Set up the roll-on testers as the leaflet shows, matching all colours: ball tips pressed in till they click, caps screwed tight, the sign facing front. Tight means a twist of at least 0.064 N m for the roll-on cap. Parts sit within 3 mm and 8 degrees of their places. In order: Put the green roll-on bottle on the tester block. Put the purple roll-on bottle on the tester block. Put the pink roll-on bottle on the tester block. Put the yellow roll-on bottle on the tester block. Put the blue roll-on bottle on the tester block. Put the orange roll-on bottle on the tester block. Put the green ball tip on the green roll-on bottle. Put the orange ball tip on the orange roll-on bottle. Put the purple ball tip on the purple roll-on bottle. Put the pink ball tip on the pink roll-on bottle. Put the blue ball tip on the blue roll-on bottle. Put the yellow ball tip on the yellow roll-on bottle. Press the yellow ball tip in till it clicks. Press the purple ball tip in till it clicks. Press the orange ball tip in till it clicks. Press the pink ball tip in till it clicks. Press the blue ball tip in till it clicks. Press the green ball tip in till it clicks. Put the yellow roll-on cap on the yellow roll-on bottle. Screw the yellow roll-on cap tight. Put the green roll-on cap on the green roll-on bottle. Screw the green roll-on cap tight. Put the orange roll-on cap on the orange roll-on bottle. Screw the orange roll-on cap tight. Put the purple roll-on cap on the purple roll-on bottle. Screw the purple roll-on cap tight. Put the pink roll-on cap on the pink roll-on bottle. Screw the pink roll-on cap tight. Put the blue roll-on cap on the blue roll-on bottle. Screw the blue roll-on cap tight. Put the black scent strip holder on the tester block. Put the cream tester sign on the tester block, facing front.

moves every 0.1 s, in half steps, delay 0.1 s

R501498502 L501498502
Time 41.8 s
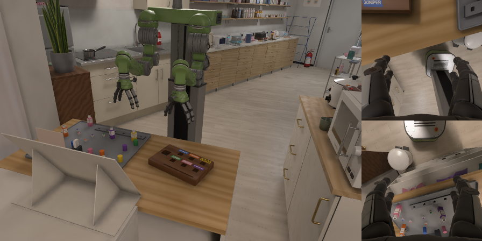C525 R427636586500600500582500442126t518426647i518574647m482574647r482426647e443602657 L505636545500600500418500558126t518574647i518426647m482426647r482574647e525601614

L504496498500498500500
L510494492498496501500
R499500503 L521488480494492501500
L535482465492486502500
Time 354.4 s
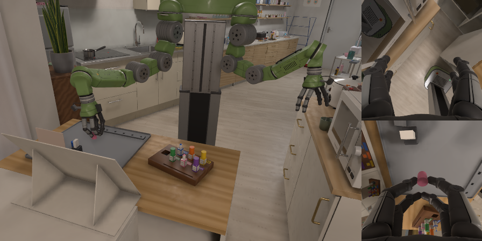C525 R416635492515599496517501598017t518486647i518519647m482504644r482493644e451581556 L661605519514598485409506458126t518574647i518426647m482426647r482574647e608584577

R629492482500442506500i499484494
R630500481503442503500i498484494
R629500479503442503500i498484494
R626500482501442501500i498484494
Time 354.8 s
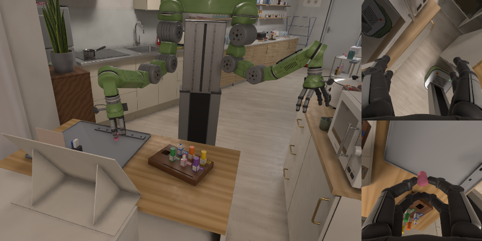C525 R443633488510599502475501597017t518486647i518519647m482504644r482493644e466583557 L661605518514598485409506458126t518574647i518426647m482426647r482574647e608584577

R624500483503442500500t501510496i498484494
R623498482503444500500i498484494
R622498480503444500500i498484494
R623496479503444497500i498484494
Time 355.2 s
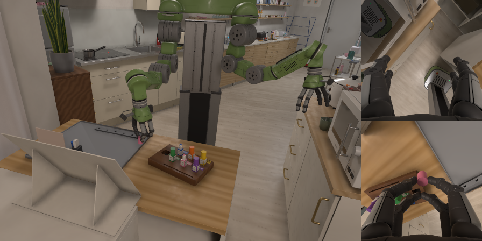C525 R471633483506600507436498577017t519486647i518519647m482504644r482493644e478582555 L661605518514598485409506458126t518574647i518426647m482426647r482574647e608584577

R620498479503444497500i498484494
R617498479503444497500i498484494
R615498479504444496500i498484494
R603496481504450496500i498484494
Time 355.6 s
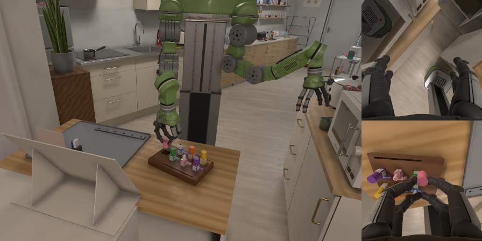C525 R497633478503599513410497543017t519486647i518519647m482504644r482493644e490578549 L661605518514598485409506458126t518574647i518426647m482426647r482574647e608584577

R585500484503460497500i498484494
R553510490500476497500i498484494
R521516497500490497500i498484494
R503512503i498484494
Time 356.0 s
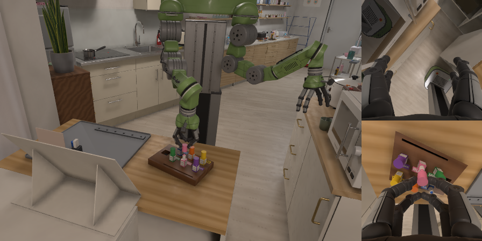C525 R513634475500599517402497518017t519486647i518519647m482504644r482493644e499573542 L662605518514598485409506458126t518574647i518426647m482426647r482574647e608584577

R497504503499500499500i498484494
Ri498484494
Ri498484494
Ri498484494
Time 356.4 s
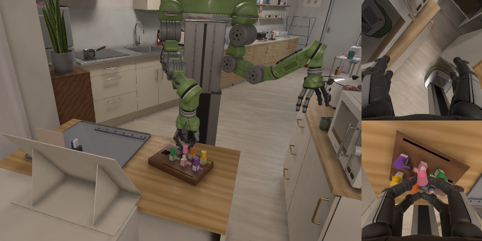C525 R514636475501599516402498518017t519486647i518519647m482504644r482493644e500573541 L661605519514598484409506459126t518574647i518426647m482426647r482574647e608584577

Ri498484494
R496498504i498484494
Ri498484494
R496500504i498484494
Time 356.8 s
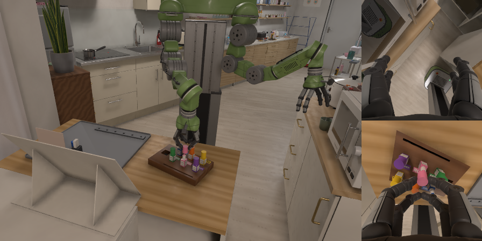C525 R513636475501599516402498518017t519486647i518519647m482504644r482493644e499574541 L662605518514598485409506458126t518574647i518426647m482426647r482574647e608584577

Ri498484494
Ri498484494
Ri498484494
R497502503t500512496i498481493m500490495r500509496
R496512501i498481493r500510496
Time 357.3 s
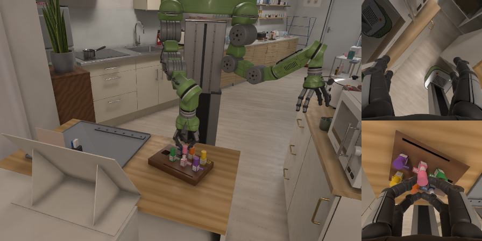C525 R513636475501599516402498518017t519486647i518519647m482504644r482493644e499574541 L661605518514598485409506458126t518574647i518426647m482426647r482574647e608584577

R496520501501500499500t500512495i498481492
R496524501i498481493
R496524501i498481493
R496518501499500499500i498481493
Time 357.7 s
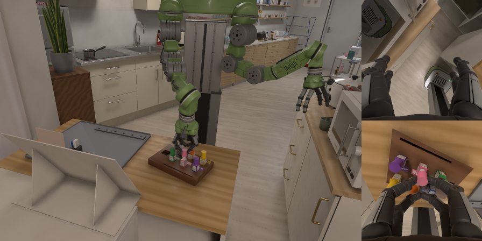C525 R513641475501598517402498518016t519485647i518518647m482504644r482493644e499575541 L661605518514598484409506458126t518574647i518426647m482426647r482574647e608584577

R499510501499502499500i498481493
R498504504500504500500i499481493
R500500503500512500500i499481493
R501500501500526500500i499481493
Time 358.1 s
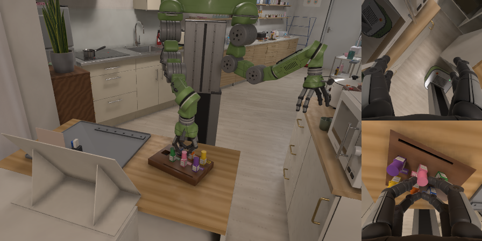C525 R513643475502598517402499520016t519486647i518518647m482504644r482493644e499577540 L661605519514598484409506458126t518574647i518426647m482426647r482574647e608584577

R501500499500544500500i499481493
R504500496499566499500i499481493
R506500495499586499500i499481493
R506500492500602500500i499481493
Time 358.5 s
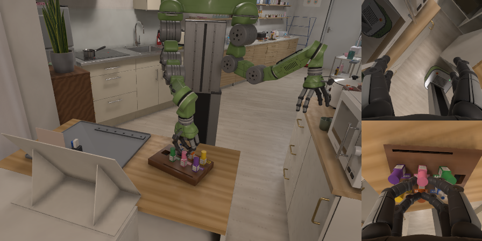C525 R514643474509599514418499557016t519485647i518518647m482504644r482493644e498579541 L661605518514598485409506458126t518574647i518426647m482426647r482574647e608584577

R505502490500612500500i499481493
R504500489500614500500i499481493
R498500489500614500500i499481493
R495500488499614499500i499481493
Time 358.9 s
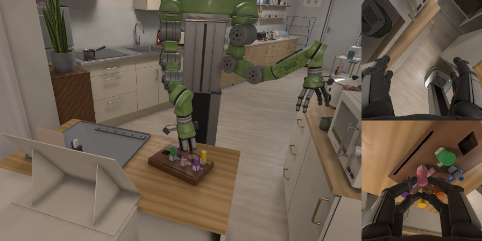C525 R516643471516599503488499599016t519485647i518518647m482504644r482493644e496587545 L661605519514598484409506458126t518574647i518426647m482426647r482574647e608584577

R492502488499616499500i499481493
R491500490499614499500i499481493
R488500492500614500500i499481493
R486502493501616499500i499481493
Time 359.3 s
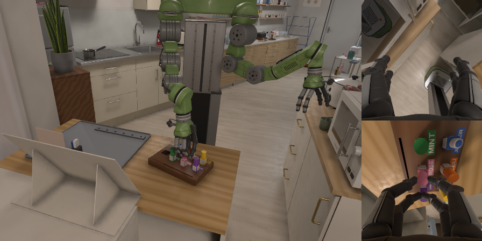C525 R514643467513598489568499573016t519486647i518518647m482504644r482493644e496594550 L661605519514598484409506458126t518574647i518426647m482426647r482574647e608584577

R485500498500616500500i499481493
R484500500500614500500i499481493
R484500503499614499500i499481493
R484500506500614500500i499481493
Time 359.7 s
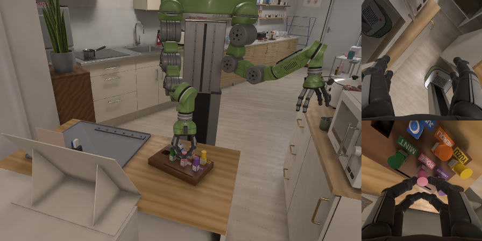C525 R511643466501599483600499495016t519485647i518518647m482504644r482493644e497597552 L661605518514598484409506458126t518574647i518426647m482426647r482574647e608584577

R487500509500614500500i499481493
R487502512500616500500i499481493
R491500514500614500500
R493500517500614500500e510478481
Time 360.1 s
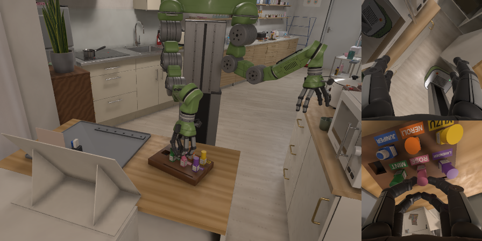C525 R508643468487599488561499421016t519485647i518518647m482504644r482493644e500597550 L661605519514598484409506458126t518574647i518426647m482426647r482574647e608584577

R496500517500614500500
R498500515500614500500
R500500516500604500500
R502500511500584500500
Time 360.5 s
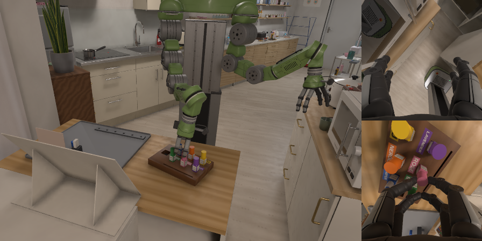C525 R507643472483599502480499402016t519485647i518518647m482504644r482493644e501592546 L661605519514598484409506458126t518574647i518426647m482426647r482574647e608584577

R501500507500554500500
R500500506500524500500
hold
hold
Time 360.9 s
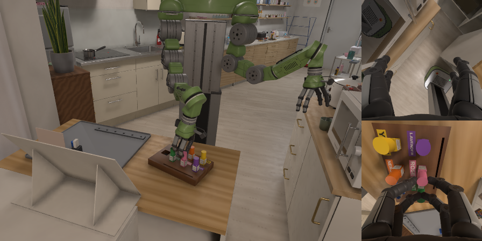C525 R508643473485598508448499415016t519485647i518518647m482504644r482493644e501591543 L661605518514598484409506458126t518574647i518426647m482426647r482574647e608584577

R497500503500494500500t500510497i499486495m500492497r500507497
R496500501500492500500t500503499i500495499m500497499r500503499
R497500500500492500500t500499500i500501500m500501500r500499500
R497500500500488500500t500499500r500499500
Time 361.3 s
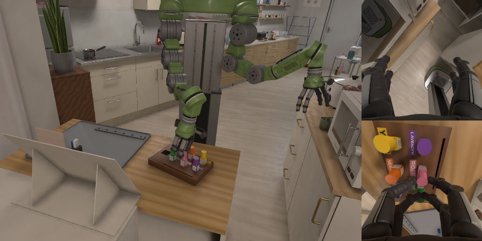C525 R508643473484598507451499413018t519484647i518518647m482505645r482492644e501591544 L661605519514598484409506458126t518574647i518426647m482426647r482574647e608584577

R497498500499478499500t500499500i500502500m500502500r500498500
R496494498499464499500t500498500i500502500m500502500r500498500
R495490497499444501500t500494499i500505499m500508500r500492500
R495490494499424501500t500493499i500507499m500514501r500488501
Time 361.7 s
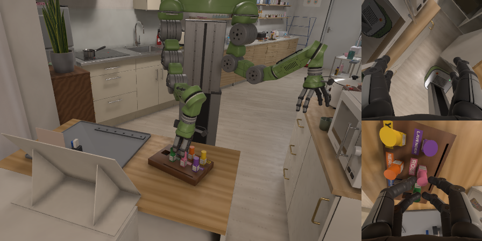C525 R507643472484599504471499404023t519482647i518521647m482507645r482490645e501592545 L661605518514598485409506458126t518574647i518426647m482426647r482574647e608584577

R496492490500406500500t500495500i500504500m500514502r500489502
R498496489500394500500i500500501
R501498489499388499500i500498500m500505501r500496501
R504500489499386499500
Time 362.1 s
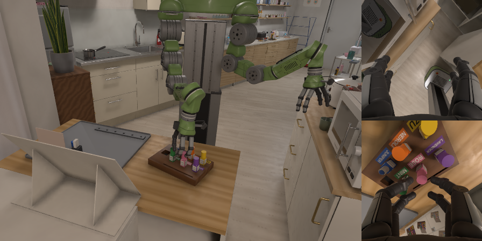C525 R507642469485599491543498410033t519476647i518525647m482521646r482479646e501594549 L662605519514598484409506458126t518574647i518426647m482426647r482574647e608584577

R508498491499386501500t499501500m500502500
R510498494499386501500
R510498496499386501500
R513498499499386499500
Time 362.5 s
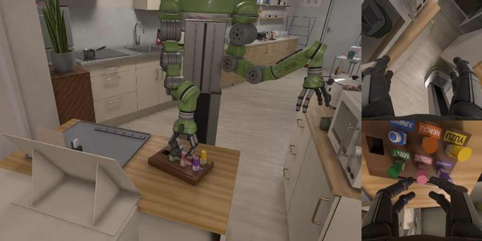C525 R510642467497598482597498475031t518477647i518524646m482523647r482477646e498596552 L661605518514598485409506458126t518574647i518426647m482426647r482574647e608584577

R513498502499384499500
R512498505499386501500
R511500509499386501500
R511498512500386500500
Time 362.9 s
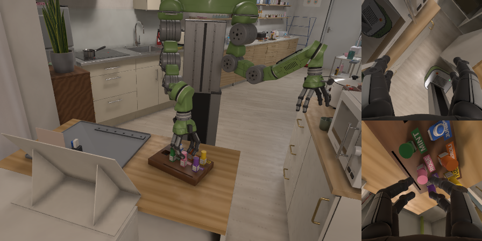C525 R513642467511598486582499558031t518477647i518524646m482524647r482477646e496595551 L661605518514598484409506458126t518574647i518426647m482426647r482574647e608584577

R508498515500386500500
R505496514497386500500
R500502518497386500500
R499504517499390501500
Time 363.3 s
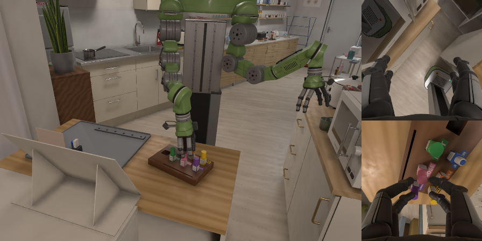C525 R515642470518598499509500600031t518477647i518524646m482524647r482477646e495590548 L661605518514598484409506458126t518574647i518426647m482426647r482574647e608584577

R498506515499410501500
R496504511500436500500
R497504508500466500500
hold
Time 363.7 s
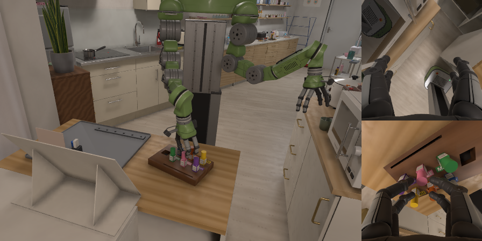C525 R515643473515598509451500587031t518477647i518524646m482524647r482477646e496585544 L661605518514598484409506458126t518574647i518426647m482426647r482574647e608584577

hold
hold
Rt500506499i500496500m500495500r500505500
hold
Rt500506500i500496500m500495500
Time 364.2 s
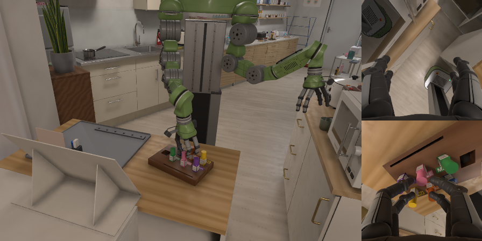C525 R515643473515598509449500586029t518478647i518523646m482523647r482478646e496585544 L661605519514598484409506458126t518574647i518426647m482426647r482574647e608584577

Rt500504500i500496500m500495500r500505500
Rt500504500i500496500m500495500r500505500
Rt501500500i500501500m500495500r500505500
Rt500499500i500501500m500495500r500505500
